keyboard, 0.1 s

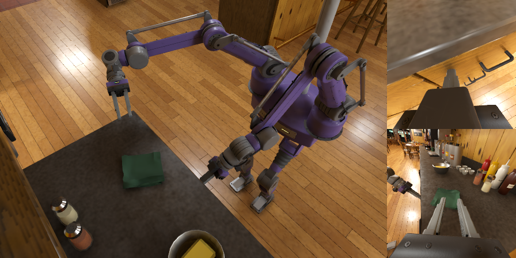R -247 751 693, 28 34 -90, -95 0 -30, 29. L 28 979 529, -65 73 -23, -34 -1 94, 0. Camera 1149, 1 77 64, 100 -1 0

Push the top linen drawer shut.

L> d8 r5 w7 z11
